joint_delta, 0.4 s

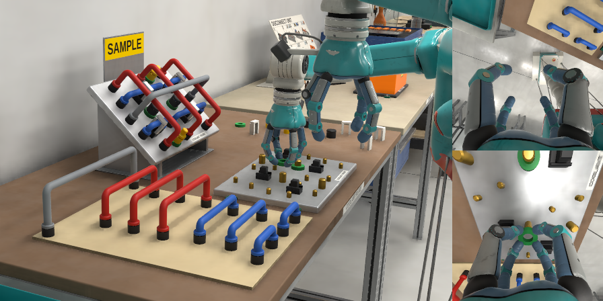R joints 65 47 -55 107 79 -100 -44, 437 -183 62, 0 -1 -100, -39 92 -1, 25, tips 0 -19 122, 20 0 122, 0 20 122, -19 0 122. L joints 100 80 -73 112 -66 97 10, 398 299 255, 0 -1 -100, 71 -71 0, 70, tips 0 42 123, 41 0 123, 0 -41 123, -41 0 123. Torso joints 430. Base. Camera 543 1217 477, 1 -96 -27, -100 -2 3

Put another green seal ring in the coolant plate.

R487499496501487513503485t500509496i487500494m500486494r513500494 Lt500500500i501500500m500499500r499500500
